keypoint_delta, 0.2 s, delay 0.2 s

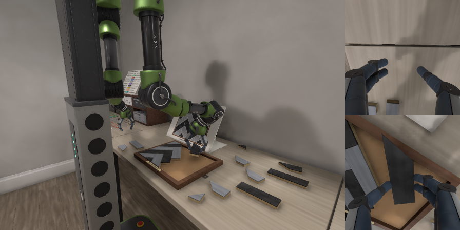R 122 369 824, -8 100 3, 96 8 -27, 43, tips 0 -30 145, 12 30 147, -12 30 147. L -367 374 1229, -2 100 -2, 82 3 57, 59, tips 0 39 146, 12 -38 146, -12 -38 146. Base. Camera 1235, 0 21 98, 100 1 0

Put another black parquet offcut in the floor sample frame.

R469506551491494488464500510t500509498i500493499m500492499 L500500500504500503497500497t500500500 B500500500
